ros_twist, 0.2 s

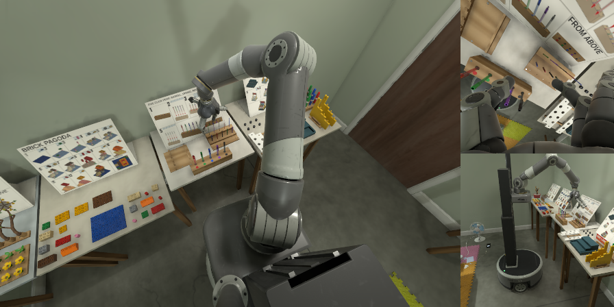R 663 15 980, 10 -1 -100, 67 -74 7, 74, tips 0 -58 176, 30 122 160, 0 40 178, -30 125 157. Base. Head -20 58. Camera 5 133 1721, 50 -18 -85, -34 -94 0

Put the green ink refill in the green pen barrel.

twist: {linear: {x: 0.082, y: 0.009, z: -0.038}, angular: {x: 0.00, y: 0.00, z: 0.00}}
gripper: {position: 0.055}
thumb: {thumb_x: 0.000, thumb_y: 0.027, thumb_z: 0.001}
index: {index_x: 0.000, index_y: 0.000, index_z: 0.000}
middle: {middle_x: 0.000, middle_y: -0.035, middle_z: 0.000}
ring: {ring_x: 0.000, ring_y: 0.000, ring_z: 0.000}
cmd_vel: {linear: {x: 0.000, y: 0.000}, angular: {z: 0.00}}
head: {pan: 0.00, tilt: 0.00}
